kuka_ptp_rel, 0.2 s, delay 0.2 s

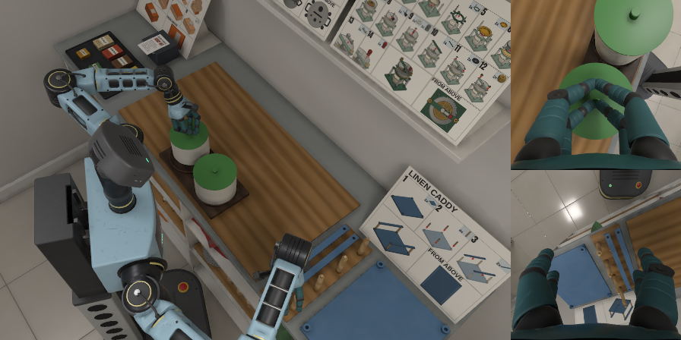R joints 102 61 -81 112 -77 106 143, 420 -248 275, 0 0 -100, 0 100 0, 112, tips 19 -66 131, 19 66 131, -19 66 131, -19 -66 131. L joints 78 133 -80 137 -67 67 -136, 276 395 180, 28 -29 -91, -73 -68 0, 0, tips 19 4 130, 19 -5 131, -19 -8 131, -19 7 131. Torso joints 680. Base. Camera 189 -650 1492, 17 53 -83, 97 -25 4

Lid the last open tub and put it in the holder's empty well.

; hold
